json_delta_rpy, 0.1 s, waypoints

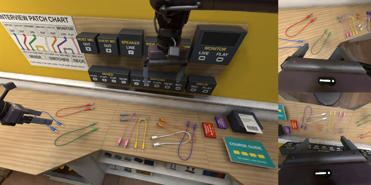R 486 -101 387, 0 0 -100, 0 100 0, 110. L 451 402 221, 31 -47 -83, -56 -80 24, 110. Base. Head -2 44. Camera 137 0 662, 72 -3 -70, -4 -100 0

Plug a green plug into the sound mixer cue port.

{"right": {"position": {"x": 0.0, "y": -0.8, "z": -0.8}}, "left": {"position": {"x": 21.1, "y": -52.6, "z": -48.5}, "rotation": {"roll": 1.5, "pitch": -4.8, "yaw": -11.6}}, "head": {"pan": 0.0, "tilt": 0.5}}
